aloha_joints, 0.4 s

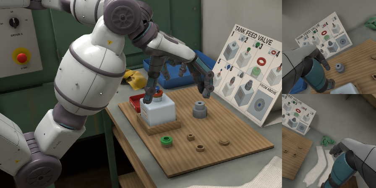R joints 38 -23 -10 128 -27 -111 -7, 601 -33 324, 1 0 -100, 100 0 1, 119, tips 21 -13 152, 30 130 154, 6 130 155. L joints 81 67 -78 111 42 -65 69, 701 374 203, 1 0 -100, -97 -26 -1, 18, tips 21 -31 153, 23 -84 155, 8 -54 92. Torso joints 521. Base. Camera 388 -864 732, 13 89 -43, 98 -18 -7
[1.412, 1.171, -1.363, 1.929, 0.726, -1.128, 1.196, 0.15, 0.021, -0.031, 0.153, 0.023, -0.084, 0.155, 0.008, -0.054, 0.092, 0.657, -0.407, -0.171, 2.227, -0.472, -1.944, -0.128, 1.00, 0.021, -0.013, 0.152, 0.030, 0.130, 0.154, 0.006, 0.130, 0.155, 0.521, 0.000, 0.000, 0.000]

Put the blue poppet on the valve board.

[1.368, 1.273, -1.356, 2.070, 0.729, -1.084, 1.167, 0.18, 0.021, -0.029, 0.153, 0.023, -0.087, 0.155, 0.008, -0.054, 0.093, 0.658, -0.406, -0.172, 2.227, -0.474, -1.944, -0.128, 1.00, 0.021, -0.013, 0.152, 0.030, 0.130, 0.154, 0.006, 0.130, 0.155, 0.521, 0.000, 0.000, 0.000]
